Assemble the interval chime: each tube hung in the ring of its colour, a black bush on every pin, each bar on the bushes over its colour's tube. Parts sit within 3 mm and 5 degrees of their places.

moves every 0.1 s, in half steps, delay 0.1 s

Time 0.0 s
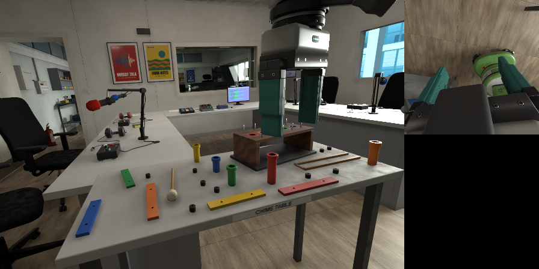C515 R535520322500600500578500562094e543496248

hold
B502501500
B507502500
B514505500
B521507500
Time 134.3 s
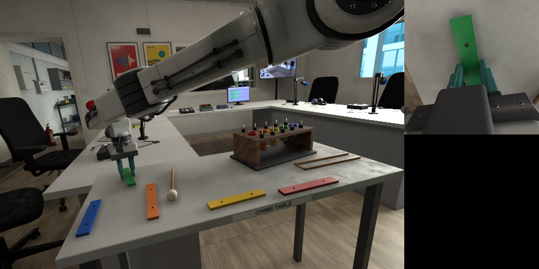C515 R425581424500600500587500549030e469503356

R568430518
R586432523
R594444523
R600454524e493476495
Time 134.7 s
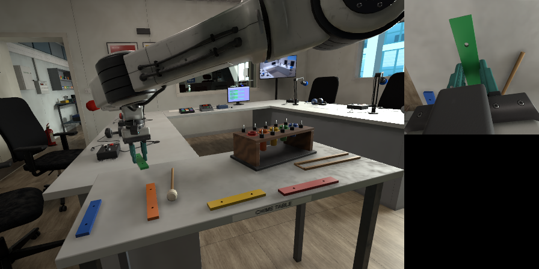C515 R442568428500600500587500549030e465496350

R605458528500502500500
R607462527
R607464529
R607468529e507490527
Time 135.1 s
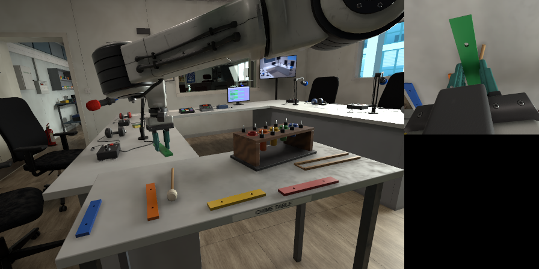C515 R461560433499600500588501548030e464493350

R607472529500502498500e508484535
R607474527
R607474527
R607474529
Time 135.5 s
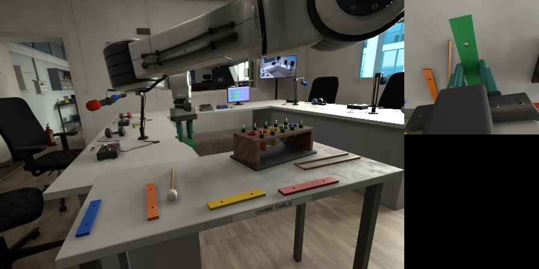C515 R487554440500600500588500547030e467490360

R607474527e525490556
R607474527500502500500e527488556
R607476527e531490559
R607478527e536488563
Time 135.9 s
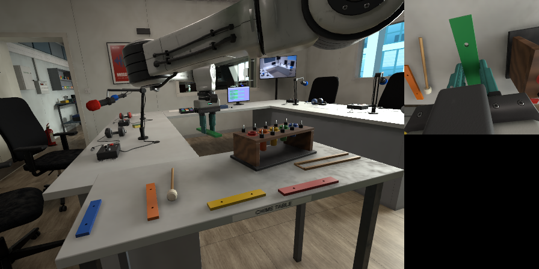C515 R510549446499600500589501546030e473488373

R607474527e542490565
R607474527500502498500e546492565
R607476527e550488564
R607478527e557486565
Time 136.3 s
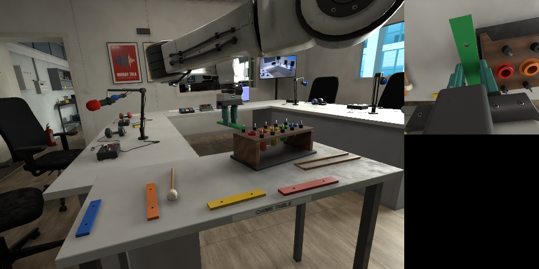C515 R531544452500600500589500546030e480487384

R607476529e563488564
R607478529e568490563
R607482527502502500500e572492558
R609484527e580490559
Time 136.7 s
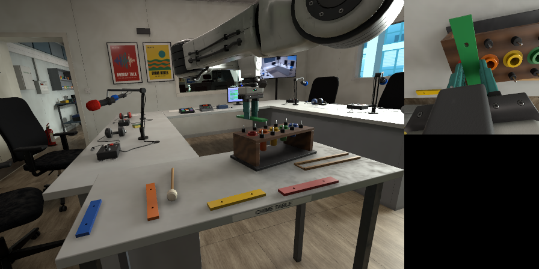C515 R557539459500600500589500545030e498484401

R609488527e583488554
R609494527500502500500
R605500528
R589516522
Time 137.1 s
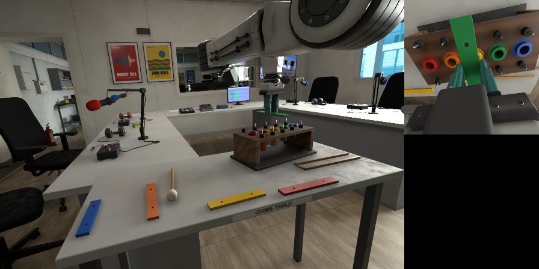C515 R577538464500600499590500544030e512482410

R570526518
R543528510
R519526505e519510505
R504514501e504500501
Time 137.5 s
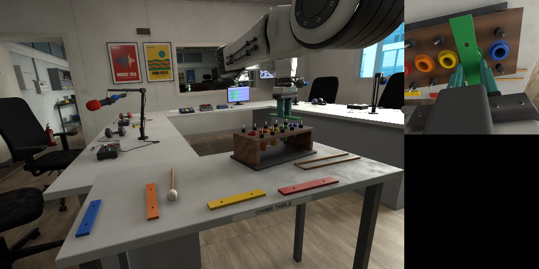C515 R590543467500600500590500544030e526485415

hold
R500500500
hold
hold
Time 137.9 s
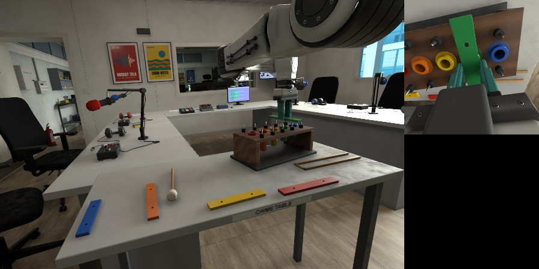C515 R591545468500600500590500544030e527485415

hold
R498498500
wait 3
R500504498
R502510498
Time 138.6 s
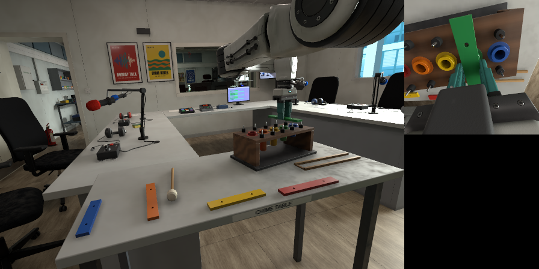C515 R590545468500600500590500544030e527486415

R502518498
R500522500
R500522500
R500518500500500500515
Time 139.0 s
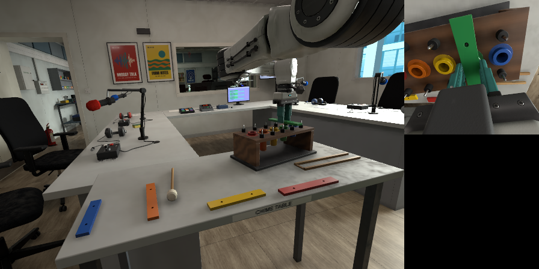C515 R591550468500600500590500544030e527488415

R500512500
hold
hold
hold
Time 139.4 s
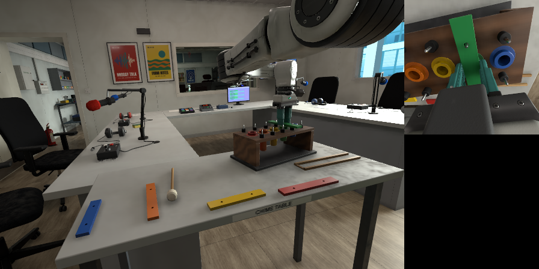C515 R591551468500600500590500544039e527489415

hold
hold
R493480495
R481460487500502500500
